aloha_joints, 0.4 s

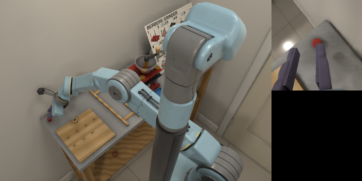R joints -64 67 9 60 38 40 82, 254 741 866, -32 62 -72, 89 45 -1, 28. Torso joints 524. Base. Camera -264 200 1705, 65 15 -74, 22 -98 0
[-1.116, 1.162, 0.150, 1.039, 0.666, 0.701, 1.434, 0.39, 0.524, 0.000, 0.000, 0.000]

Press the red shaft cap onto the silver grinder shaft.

[-1.133, 1.241, 0.150, 0.935, 0.676, 0.693, 1.448, 0.39, 0.524, 0.000, 0.000, 0.000]
